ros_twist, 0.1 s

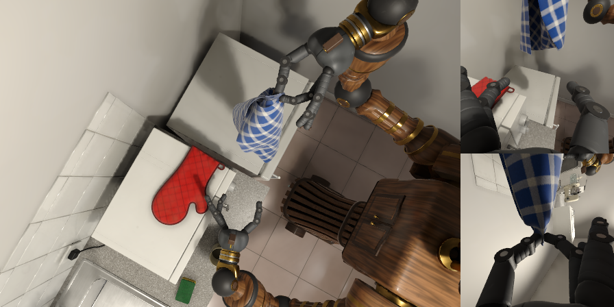R 610 -103 834, 41 83 -37, -89 45 3, 0, tips 0 -1 143, 23 89 140, 0 17 145, -23 78 145. L 550 151 486, 28 -93 -23, -96 -29 1, 94, tips 0 59 146, 23 -103 129, 0 -53 147, -23 -102 129. Camera 616 99 1385, 4 -8 -100, -88 -48 0

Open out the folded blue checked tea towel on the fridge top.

right_twist: {linear: {x: 0.000, y: 0.000, z: 0.000}, angular: {x: 0.00, y: 0.00, z: 0.00}}
right_gripper: {position: 0.000}
right_thumb: {thumb_x: 0.000, thumb_y: 0.000, thumb_z: 0.000}
right_index: {index_x: 0.000, index_y: 0.000, index_z: 0.000}
right_middle: {middle_x: 0.000, middle_y: 0.000, middle_z: 0.000}
right_ring: {ring_x: 0.000, ring_y: 0.000, ring_z: 0.000}
left_twist: {linear: {x: 0.066, y: -0.088, z: -0.015}, angular: {x: -0.06, y: -0.07, z: 0.07}}
left_gripper: {position: 0.078}
left_thumb: {thumb_x: 0.000, thumb_y: -0.022, thumb_z: -0.003}
left_index: {index_x: 0.000, index_y: 0.000, index_z: 0.000}
left_middle: {middle_x: 0.000, middle_y: 0.033, middle_z: 0.001}
left_ring: {ring_x: 0.000, ring_y: 0.000, ring_z: 0.000}
